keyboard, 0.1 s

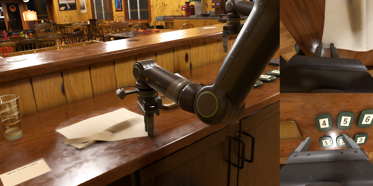R 459 249 1382, 0 100 0, 80 0 59, 110. L 3 409 830, -1 100 1, -22 -1 98, 26. Camera 422, -2 31 95, 100 7 0

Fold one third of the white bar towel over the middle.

L> w1 x10
